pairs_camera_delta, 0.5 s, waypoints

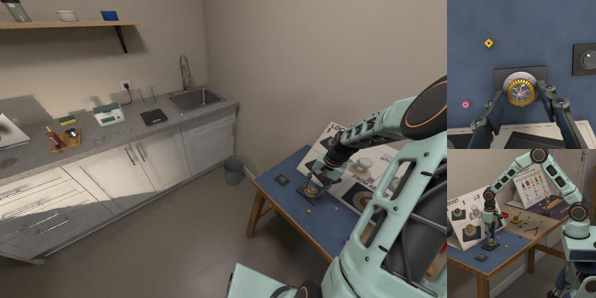R 422 182 700, 0 74 68, -72 -47 51, 53. Base. Camera 665, 0 -74 -67

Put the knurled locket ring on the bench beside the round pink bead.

position x=+0 y=+0 z=+0 rotation rx=+0.0 ry=+44.9 rz=+41.1 grip=-1 | base forward=+0 left=+0 turn_left=+0.0
